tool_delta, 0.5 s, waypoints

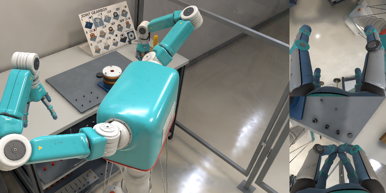R 45 956 1494, 0 100 0, 90 0 44, 8, tips 0 -10 122, 9 0 122, 0 11 122, -12 0 122. L -351 744 777, 0 100 0, 33 0 94, 126, tips 0 73 123, 73 0 123, 0 -73 123, -73 0 123. Base. Camera 1947, 4 64 77, 100 -6 0

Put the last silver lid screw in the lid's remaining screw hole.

R477414462500500500492t500502499i497500499m500497499r503500498 L500500500500500500500 B500500500
